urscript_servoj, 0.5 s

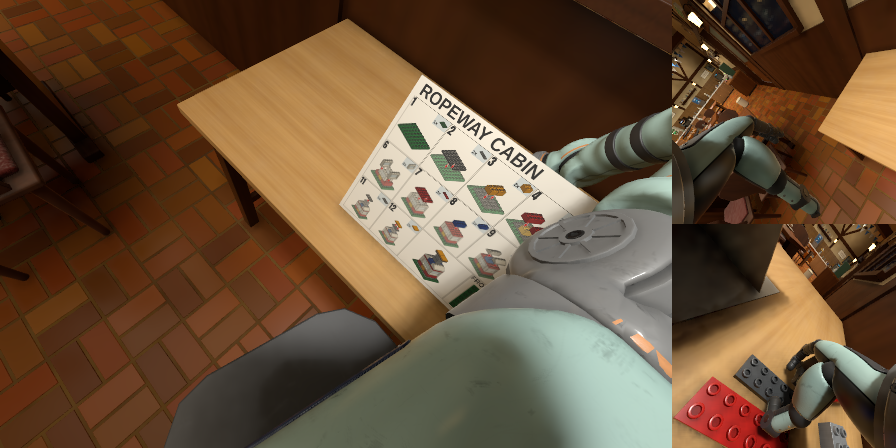R joints 38 104 -101 88 39 37 28, 283 -600 704, 0 0 -100, 96 28 0, 27, tips 13 12 90, 13 66 91, 5 36 62. L joints 149 49 -94 100 130 -94 109, 468 3 1179, 0 0 -100, -100 0 0, 81, tips 13 10 103, 18 -89 104, 3 -90 105. Torso joints 183. Base. Head -30 55. Camera 155 -38 1278, 32 -29 -90, -49 -87 10
servoj([0.6604, 1.8211, -1.7710, 1.5279, 0.6818, 0.6396, 0.4927]) # right
rq_move(171) # right
set_thumb([0.013, 0.012, 0.090]) # right
set_index([0.013, 0.066, 0.091]) # right
set_middle([0.005, 0.036, 0.062]) # right
servoj([2.5997, 0.8587, -1.6444, 1.7471, 2.2716, -1.6464, 1.8986]) # left
rq_move(0) # left
set_thumb([0.013, 0.010, 0.103]) # left
set_index([0.018, -0.089, 0.104]) # left
set_middle([0.003, -0.090, 0.105]) # left
set_torso([0.183])
set_base([0.000, 0.000, 0.0000])
set_head([-0.5242, 0.9599])

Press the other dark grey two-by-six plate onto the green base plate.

servoj([0.6746, 1.8091, -1.7620, 1.5237, 0.6734, 0.6150, 0.5201]) # right
rq_move(169) # right
set_thumb([0.014, 0.012, 0.091]) # right
servoj([2.5986, 0.8558, -1.6445, 1.7431, 2.2716, -1.6468, 1.8972]) # left
set_base([0.000, 0.000, 0.0005])
set_head([-0.5219, 0.9586])
